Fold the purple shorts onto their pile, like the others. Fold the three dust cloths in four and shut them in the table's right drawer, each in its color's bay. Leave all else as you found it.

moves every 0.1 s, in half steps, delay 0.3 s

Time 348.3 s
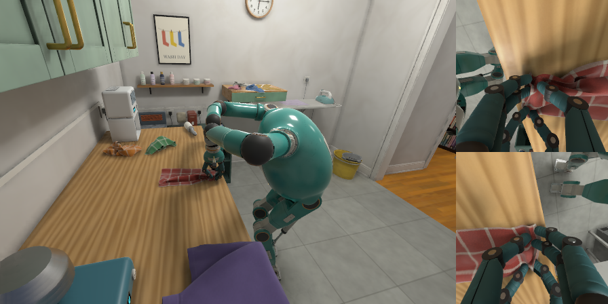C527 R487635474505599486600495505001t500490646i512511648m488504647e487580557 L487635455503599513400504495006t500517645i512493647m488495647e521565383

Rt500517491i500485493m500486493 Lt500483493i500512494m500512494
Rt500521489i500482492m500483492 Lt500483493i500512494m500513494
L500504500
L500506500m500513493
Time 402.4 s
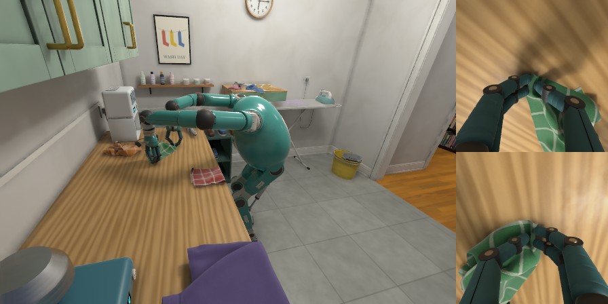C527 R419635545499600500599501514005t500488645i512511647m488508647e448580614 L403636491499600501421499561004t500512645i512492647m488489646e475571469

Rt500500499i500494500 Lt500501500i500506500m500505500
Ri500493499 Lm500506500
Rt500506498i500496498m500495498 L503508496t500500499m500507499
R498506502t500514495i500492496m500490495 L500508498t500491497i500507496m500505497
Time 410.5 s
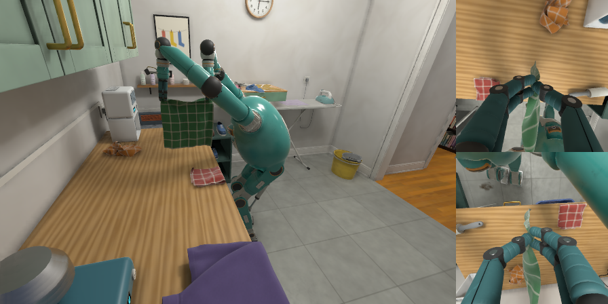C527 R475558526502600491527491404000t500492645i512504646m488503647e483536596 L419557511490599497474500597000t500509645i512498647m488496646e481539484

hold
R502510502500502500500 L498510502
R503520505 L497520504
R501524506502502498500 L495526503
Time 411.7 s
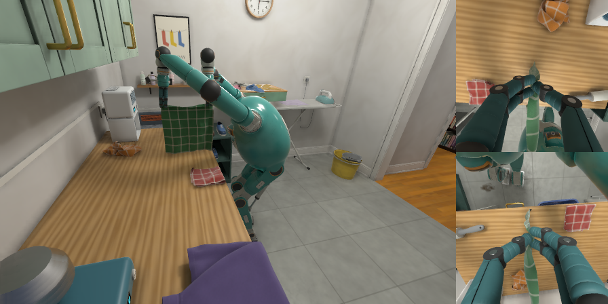C527 R474567531502600492525492404000t500492645i512504646m488503647e473539603 L417567515490599497474500597000t500509645i512498647m488496646e480542481

R489508539 L491510537
R489508539 L491510539
R489508539 L488510541
R491510537 L488510541
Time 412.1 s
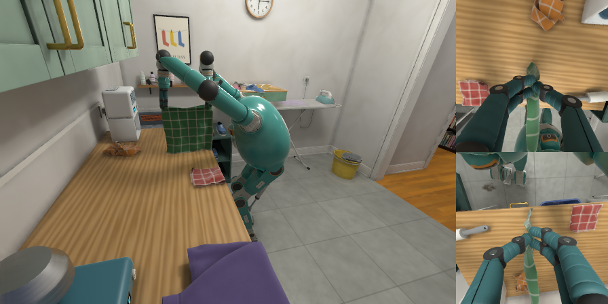C527 R473570538502600492525491404000t500492645i512504646m488503647e467539611 L415570522490599497474500597000t500509645i512498647m488496646e478542484

R491512537 L491512539e489494524
R491520535e483506535 L491518535
R492526531502500500500e486506532 L492524531
R491530527504500501500 L492530529
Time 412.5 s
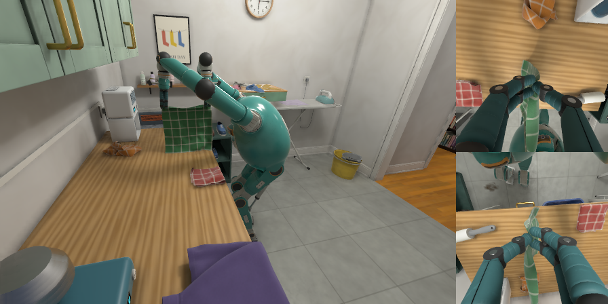C527 R470572546502600492525491404000t500492645i512504646m488503647e462540620 L413573531490599497474500597000t500509645i512498647m488496646e474542489

R491534525 L493532527
R493534525502500500500 L491532525
R493534525504500501500 L493534525
R494532523 L494536523
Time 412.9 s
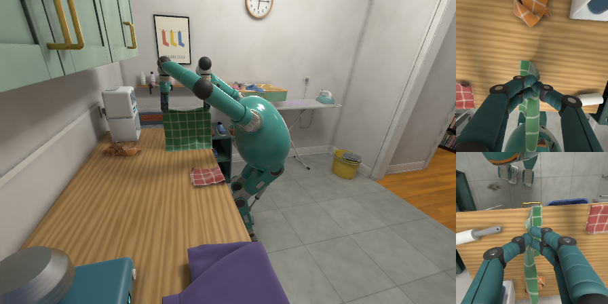C527 R468578553502600493525493404000t500492645i512504646m488503647e459542627 L411579538490599497474500597000t500509645i512498647m488496646e471542493

R496532522504500501500 L494534521
R496534520 L494534521
R494534519502500500500 L494532521
R494530521502500500500 L494530521
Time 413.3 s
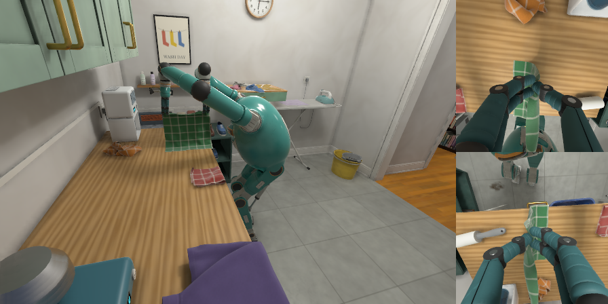C527 R467586558501600495525495403000t500492645i512504646m488503647e455546632 L409586543490599497474500597000t500509645i512498647m488496646e469545495

R494530521504500501500e494506519 L496530520
R494528519 L496530520
R497526516502500500500 L495528517
R495526517 L495528517
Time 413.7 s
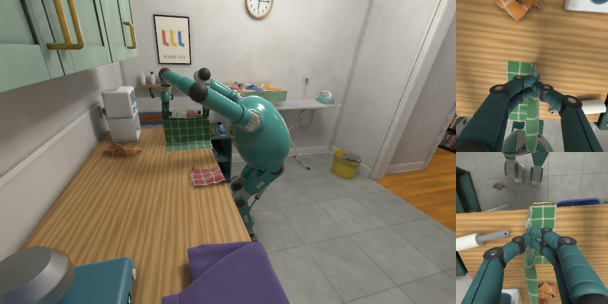C527 R466594564501600498525498403000t500492645i512504646m488503647e452550637 L408594548490599497474500597000t500509645i512498647m488496646e465548497

R495524517502500500500 L495526517
R497524516 L497524516
R497522514502500500500 L497522514
R496520511 L495520513
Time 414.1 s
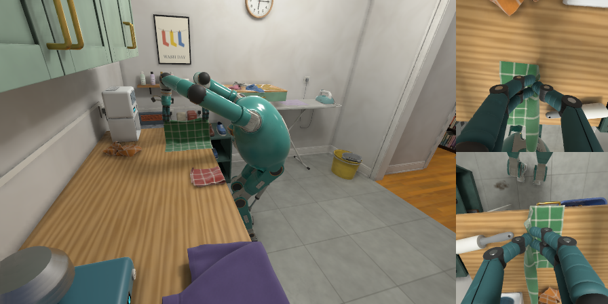C527 R465599567500600499525499403000t500492645i512504646m488503647e451552640 L407599552490599497474500597000t500509645i512498647m488496646e464549498

R496518511502500500500 L496518511
R499512508 L499510506
hold
L500500500
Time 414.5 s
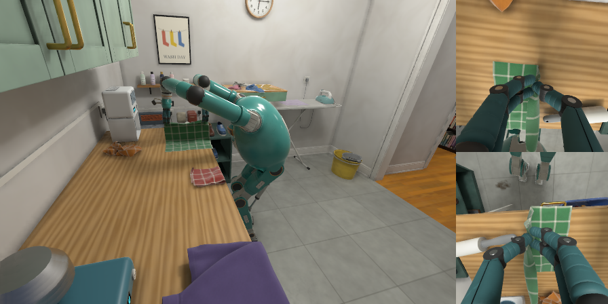C527 R464603570500600500525500403000t500492645i512504646m488503647e450554642 L406604555490599497474500597000t500509645i512498647m488496646e462551500

hold
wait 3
R503504493 L503504493
R505508487 L505508485
R506512481 L504512478500502500500e507498485
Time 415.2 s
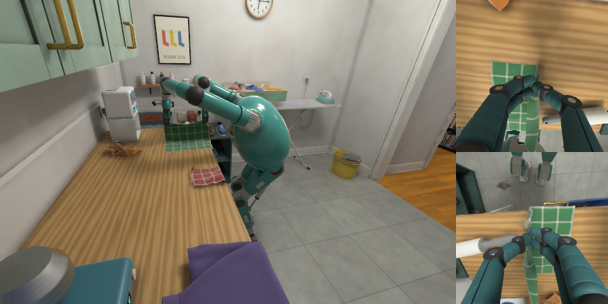C527 R464604570500600501525500403000t500492645i512504646m488503647e449555643 L406605555490599497474500597000t500509645i512498647m488496646e461552501

R506514479 L504514478
R508516477 L506514477
R509518475 L507516475
R509522473498500500500 L507520473
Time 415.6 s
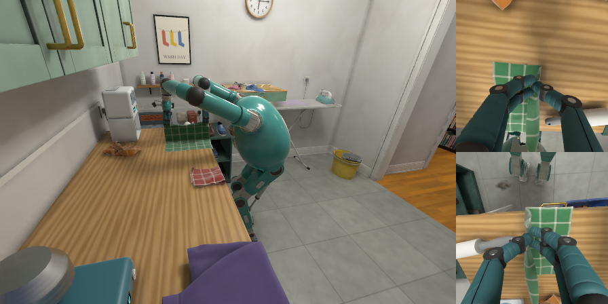C527 R465606568500600501525501403000t500492645i512504646m488503647e449556640 L407607553490599497475500597000t500509645i512498647m488496646e462552498

R507522473 L506522471
R507524473 L506524471
R509528473e503502472 L507526473500500498500
R509530473e503504472 L507530473
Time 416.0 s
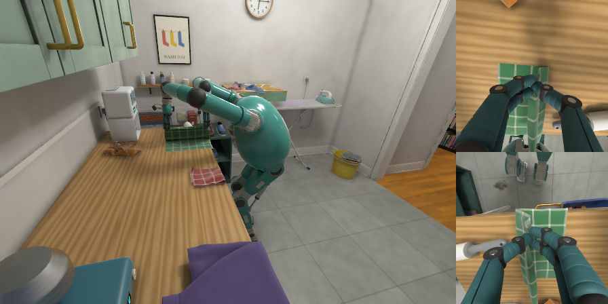C527 R467611562500600500525500403000t500492645i512504646m488503647e449558633 L408611546490599497475500597000t500509645i512498647m488496646e465554491

R507528473e502512470 L507532475500500498500
R507530473 L507532475
R507532475 L507530475
R506532479 L506530477500500498500
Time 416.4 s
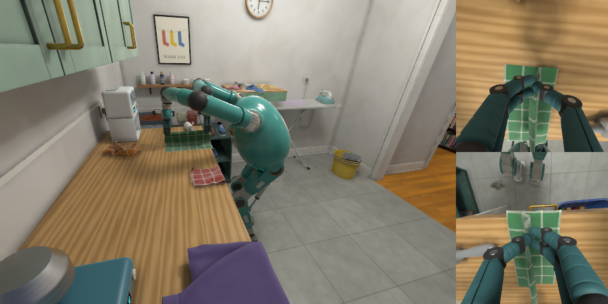C527 R468616556500600500525500403000t500492645i512504646m488503647e449559629 L410616541491600498475500597000t500509645i512498647m488496646e466556488

R506530481 L504532480
R505528483 L504530480
R505528485 L505528483500500498500
R505526485 L505526487
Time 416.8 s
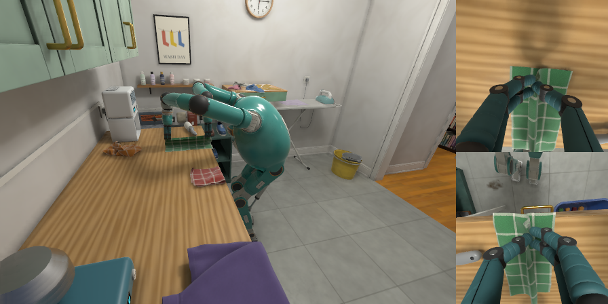C527 R470623551500600500525500403000t500492645i512504646m488503647e449563623 L411623536492600498475500597000t500509645i512498647m488496646e468559483

R503524486 L504524489
R502522488 L504520491
R501518492 L501518492
R503510496 L501510494
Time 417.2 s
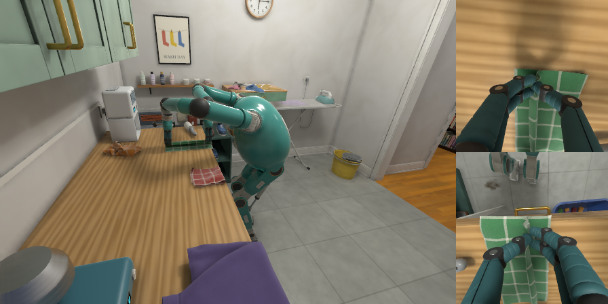C527 R471629547500600500525500403000t500492645i512504646m488503647e449566619 L412630532493600498475500597000t500509645i512498647m488496646e468562480

L500504498
hold
hold
R500498492t500519490 L501496492i500515492m500513493
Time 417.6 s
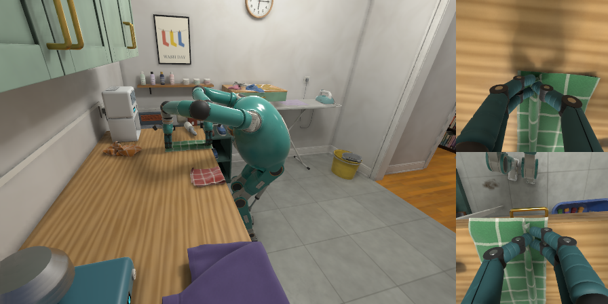C527 R471633545500600500525500403000t500492645i512504646m488503647e449569617 L413633530493600498475500597000t500509645i512498647m488496646e469563479

R499496484502498500500t500509494i500496496m500495495 L505492485500500498500t500491495i500505496m500503497e509490494
R502492480t500490499i500514500m500514499 L505488483t500509499i500486499m500486500
R503488482t500477501i500525501m500525500 L503486482t500522501i500474500m500479501
R504484489t500474501i500525501m500524500 L502482488t500526501i500476500m500475501
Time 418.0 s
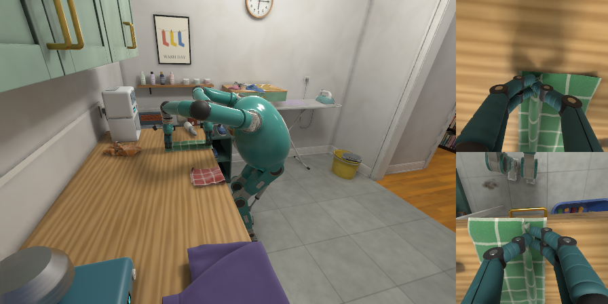C527 R471633544500600500526500403000t500492645i512504646m488503647e449569616 L413633529493600498475500597000t500509645i512498647m488496646e469563478

R501480494t500483500m500519500 L501478494t500516501i500481501m500482501
R501478496t500493500 L501478496i500491500m500490500
R500478498t500499500m500505500 L500478498
R502478498 L500478498
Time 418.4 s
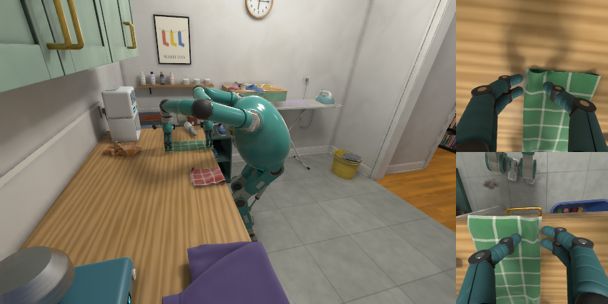C527 R472630541500600501526501404039t500470645i512527647m488525646e451567613 L414629526494600498475500597038t500530645i512475646m488475647e472562476

R500480500 L500480498
R500488500 L500488500
R500496500
hold
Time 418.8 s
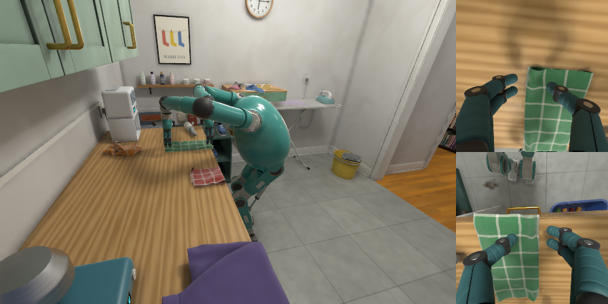C527 R472625541500600501526501404048t500467645i512532646m488532646e452565612 L414625525494600498475500597047t500533646i512469647m488468647e473560476

hold
B496501503
B485503513
L504498499 B470505525
B457507536
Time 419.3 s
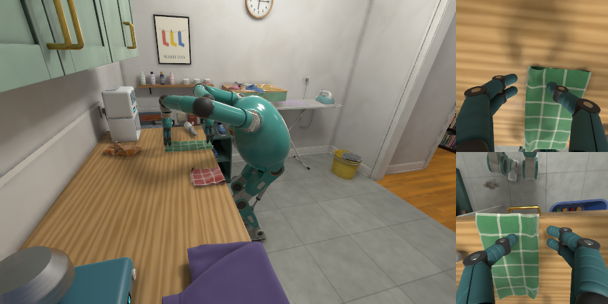C527 R472624541500600501526501404048t500467645i512532646m488532646e452564612 L414624525494600498475500597047t500533646i512469647m488468647e473560476

B448508543
B446508545
B450508542
B460506535
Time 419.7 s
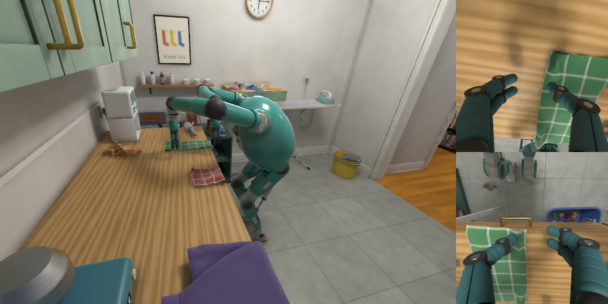C527 R491624533500600501534501406048t500467645i512532646m488532646e468564601 L434624512494600498466500594047t500533646i512469647m488468647e502560467

B473504523
B489502510
hold
hold
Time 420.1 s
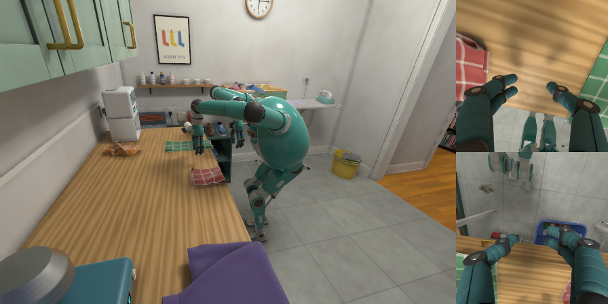C527 R517624525499600501545501410048t500467645i512532646m488532646e483564592 L463623499494600497456500590047t500533646i512469647m488468647e529560462

hold
hold
hold
hold
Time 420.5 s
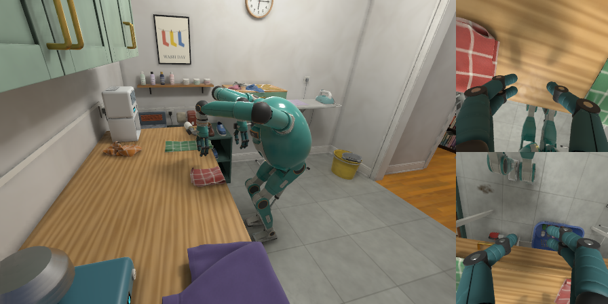C527 R519624524500600501546501411048t500467645i512532646m488532646e485564590 L466624497494600497455500589047t500533646i512469647m488468647e534560461

hold
R497498504500498502500 L502498502500498500500t500498500i500501500m500502500
R493498507500496502500t500506499i500496499m500496499 L503496507502496502500t500492498i500506499m500506499
R490498510500494502500t500503500i500497500m500497500 L502496511502494502500t500497500i500502500m500503500
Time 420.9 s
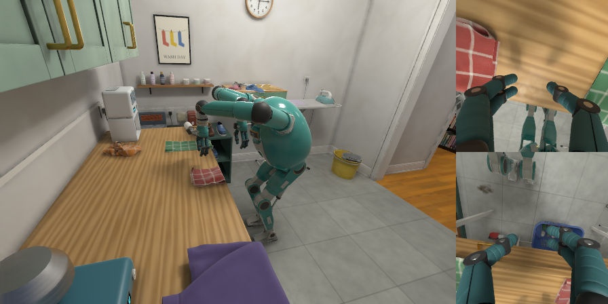C527 R520624524500600501546501411048t500467645i512532646m488532646e485564590 L466624497494600497455500589047t500533646i512469647m488468647e534560461

R488498512499492504500t500505500i500496500m500496500 L502496511502494502500t500491498i500508499m500508499
R485496513499490506500t500511498i500491499m500491499 L502494513502492502500t500502501i500500501m500499500
R484496517501490506500t500502500i500498500m500499500 L503492515501490504500i500499500
R482498521501488506500t500496501i500502501m500502501 L505494517501490504500
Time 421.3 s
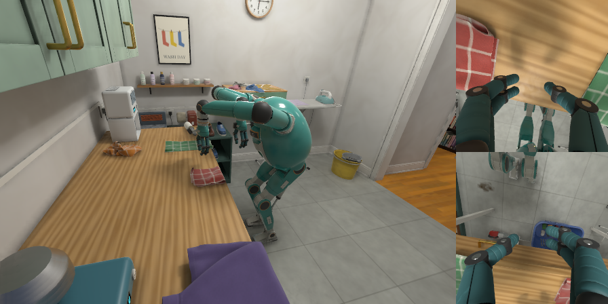C527 R519623526499600500549501413042t500471645i512529646m488530646e484564592 L467623498493600497452499588039t500528645i512472646m488472646e535559461

R480498521499488506500 L505494517501490504500m500499500
R477496522499486508500 L504494519503488505500
R477496524500484508500 L506492522503486505500
R475496526500484510500 L506492523503484505500
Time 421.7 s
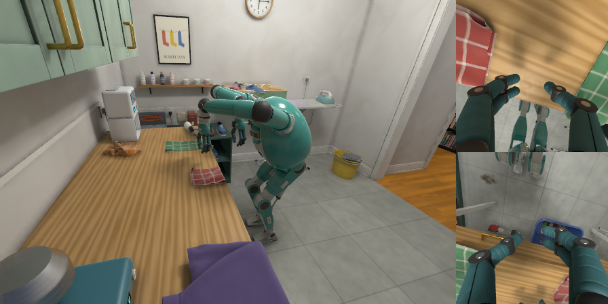C527 R515623529494600500556503417035t500474645i512526646m488527646e483563595 L467622501490600498447497584040t500529645i512472646m488472646e535558461

R474496528500482510500 L506494523503484507500
R474498530500480510500 L507496526503484507500
R472498529498480510500 L507496526503482507500
R472498529498480512500e489490537 L507494528505482507500
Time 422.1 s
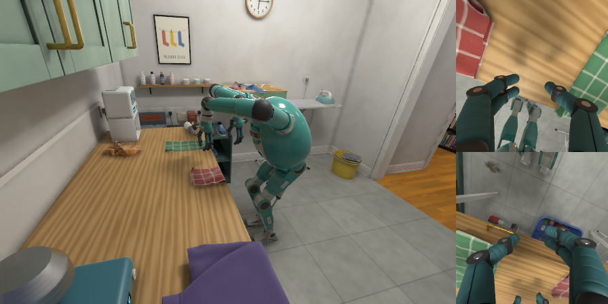C527 R510622534488599498564506424040t500471646i512528647m488528647e480562601 L468620506487599499438493578041t500530646i512472646m488472646e535557462

R470500529500480512500e489492537 L507494530505482507500
R470500529500478512500e491492537 L509496530505480507500
R472500529500476512500e489498539 L509500530503480507500
R472500529499476514500e488500541 L507498528502480509500
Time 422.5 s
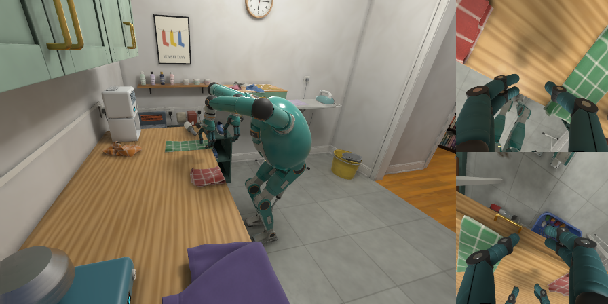C527 R503622541480598494575511434041t500471646i512528647m488528647e477561608 L470619512482598499429487569041t500530646i512472646m488472646e536556462

R472500527499476514500e490498541 L507498530504480509500
R473500525502476513500 L510500530508480510500
R475500524504478513500 L510502530508480510500
R477502524503478515500 L510504532510482512500
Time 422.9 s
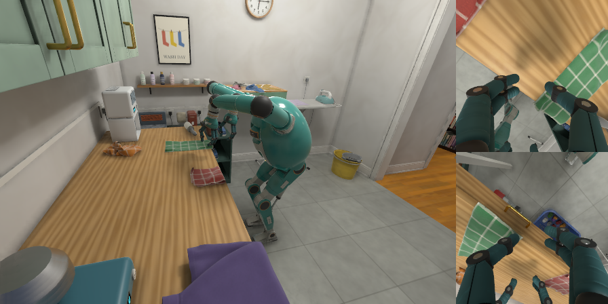C527 R497621547472595489584519448041t500471646i512528647m488528647e474560617 L471618518476597498420481557041t500530646i512472646m488472646e535554464

R479504525505476515500 L512506535510484514500e501490504
R479504526505476515500 L512506535510484514500e499490506
R479506526505476515500 L512510535512484512500e497494506
R479508525506478513500 L510514534512482512500
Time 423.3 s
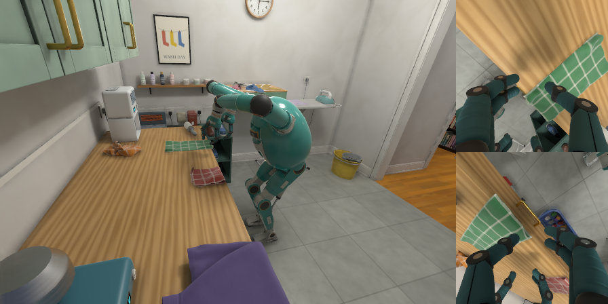C527 R491622553464592485589529464041t500471646i512528647m488528647e473560625 L473619525468595500414471543041t500530646i512472646m488472646e535553465

R481510523506478513500 L508514532510482512500
R481510523505478515500 L508514532510484512500
R484512521505478515500 L510514530510484512500
R484512519506478513500 L511516529510484512500
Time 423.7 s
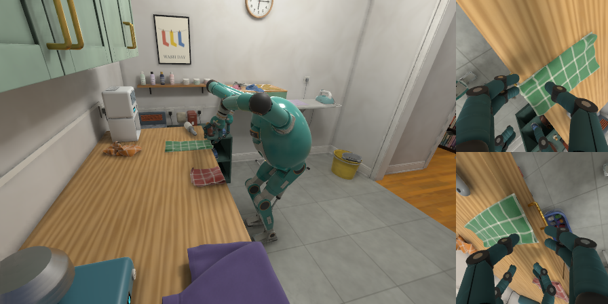C527 R486623558457589482590540482041t500471646i512528647m488528647e472561632 L476621533458591503413459529041t500530646i512472646m488472646e534551467

R484514517504480511500 L509518526508486512500
R483516513504480511500 L508520522508486510500
R484514511504482513500 L506520520508486510500
R486514510504482513500 L505520515508486510500
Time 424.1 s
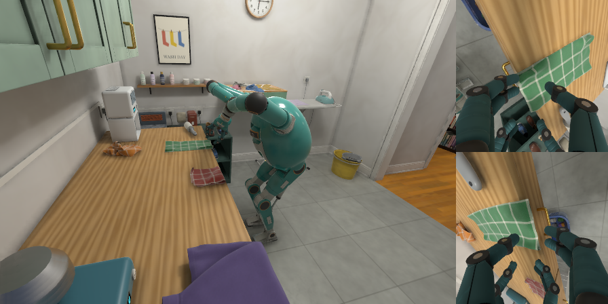C527 R482625563451584478587550499041t500471646i512528647m488528647e472562638 L478624540450586504415450515041t500530646i512472646m488472646e529551470

R488516508504482511500 L506520511508488510500
R489516506504484509500 L504518509506488509500
R487516504504486509500 L503518507506488509500e481510517
R487516502502486509500 L501518504507490507500
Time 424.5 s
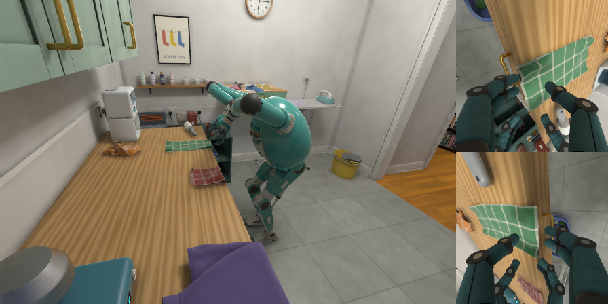C527 R479628565447581473581557513041t500471646i512528647m488528647e471565643 L479628544443582503418443503041t500530646i512472646m488472646e524554473

R490516500502488509500 L502518502505492507500
R490514498503490507500 L500518502503494505500
R490516498501494504500 L496518499
R490520498500498502500 L493520497
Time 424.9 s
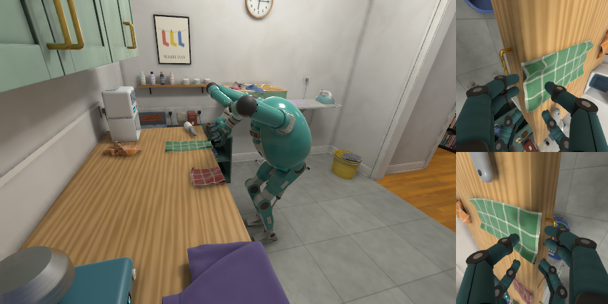C527 R476632566446578469575562524041t500471646i512528647m488528647e471567646 L479632546437578502422437493041t500530646i512472646m488472646e520557476

R492524499 L492522499
R492520499 L492518499
R494516497 L494514499
R498510498 L496508499
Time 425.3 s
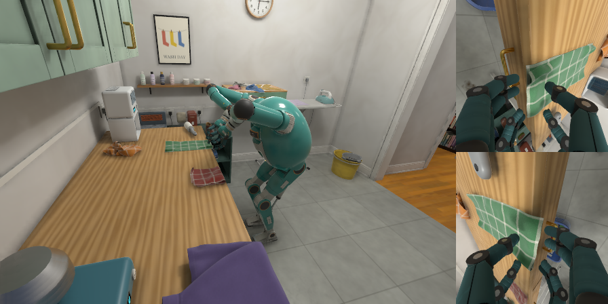C527 R474636566444576467571564528041t500471646i512528647m488528647e470570647 L479636546435576502424436490041t500530646i512472646m488472646e518561476

hold
hold
hold
hold
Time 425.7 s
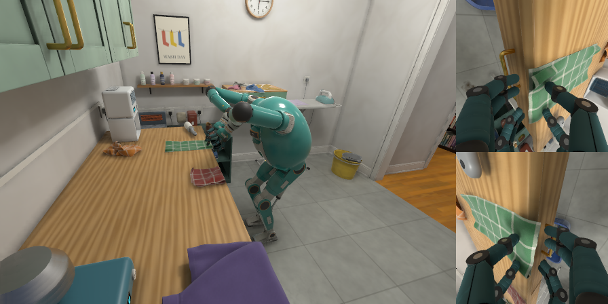C527 R473639565444576467571564528041t500471646i512528647m488528647e469573647 L477639546435576502424436490041t500530646i512472646m488472646e516564476

hold
R498500502
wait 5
R500502500 L500502500
R498502500 L498502500
hold
hold
